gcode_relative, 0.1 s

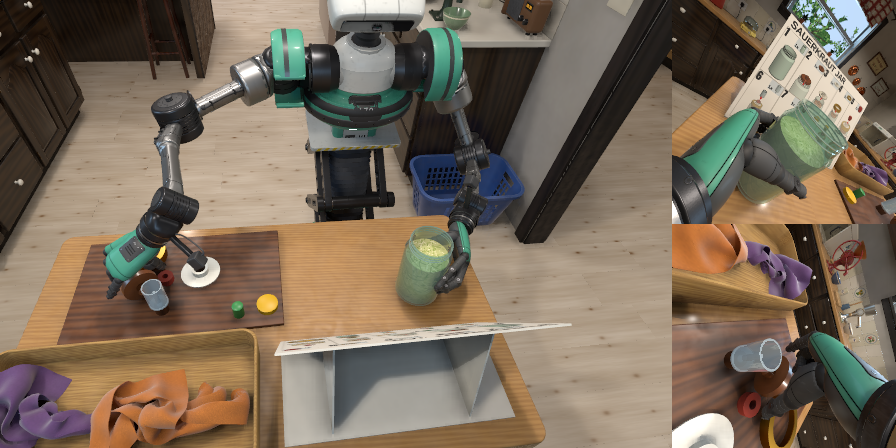R 537 -552 66, -30 -21 -93, 58 -81 0, 66, tips 15 -8 124, 15 101 125, 6 43 74, -10 40 66, -21 39 60. L 584 50 90, 29 -94 -20, -96 -29 -1, 96, tips 15 12 123, 20 -104 125, 4 -99 126, -13 -99 121, -28 -94 107. Base. Camera 1068 -251 760, -67 14 -73, 15 99 5

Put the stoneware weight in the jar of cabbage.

T1 G91 G1 X0.4 Y0.3 Z-2.4 A0.0 B0.0 C0.0 S61.3
T1 M100 (thumb) 0.0 3.0 -0.2
T1 M100 (index) 0.0 -2.5 0.0
T2 G91 G1 X0.0 Y0.0 Z0.0 A0.0 B0.0 C0.0 S83.8
